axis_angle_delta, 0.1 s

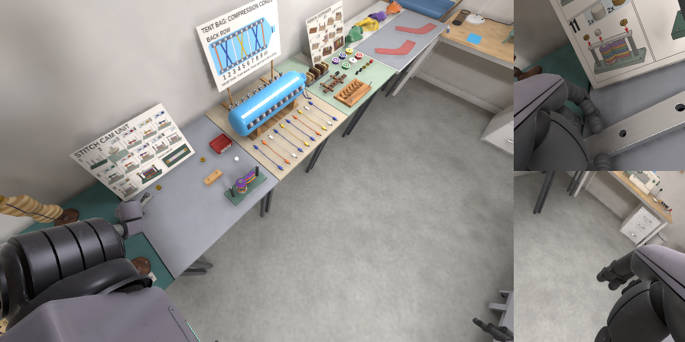R 455 -425 329, 0 0 -100, 100 0 0, 96, tips 15 -12 123, 26 105 124, 5 106 125, -16 106 122, -40 102 103. L -21 644 -1, -1 2 -100, 43 -90 -2, 11, tips 16 -27 108, 22 -63 109, 5 -44 65, -12 -41 57, -27 -39 53. Base. Head 45 62. Camera 205 45 916, 33 33 -88, 71 -71 0

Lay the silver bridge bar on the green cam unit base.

left position: 0.0 0.0 0.1; gripper: 0.0; thumb: 0.1 -0.6 -0.2; index: 0.0 0.7 -0.3; middle: 0.0 0.0 -0.1; ring: 0.0 0.0 0.0; little: 0.0 0.0 -0.1
base: 0.0 0.0 0.0
head: 0.1 -0.2
